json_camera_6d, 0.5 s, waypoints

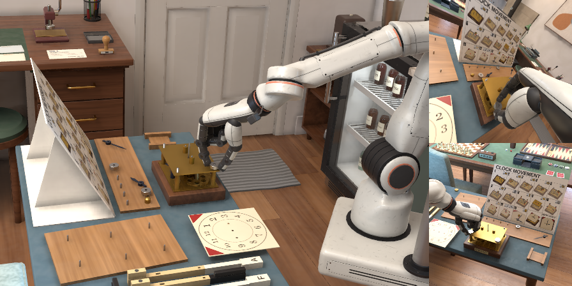R 1 48 1715, -14 87 48, -86 -35 37, 7, tips 17 47 175, 23 86 178, 9 64 89, -14 60 79, -31 59 72. Base. Camera 913, 7 -89 -45
{"arm": {"position": [0.001, 0.048, 1.715], "rotation": [-0.491, 0.358, -0.795, -0.860, -0.347, 0.375], "gripper": 0.007, "thumb": [0.017, 0.047, 0.175], "index": [0.023, 0.086, 0.178], "middle": [0.009, 0.064, 0.089], "ring": [-0.014, 0.060, 0.079], "little": [-0.031, 0.059, 0.072]}, "base": [0.000, 0.000, 0.000]}

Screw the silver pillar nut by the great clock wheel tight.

{"arm": {"position": [0.002, 0.050, 1.716], "rotation": [-0.603, 0.325, -0.729, -0.787, -0.393, 0.476], "gripper": 0.000, "thumb": [0.028, 0.065, 0.169], "index": [0.025, 0.067, 0.171], "middle": [0.009, 0.064, 0.089], "ring": [-0.014, 0.060, 0.079], "little": [-0.030, 0.059, 0.073]}, "base": [0.000, 0.000, 0.000]}
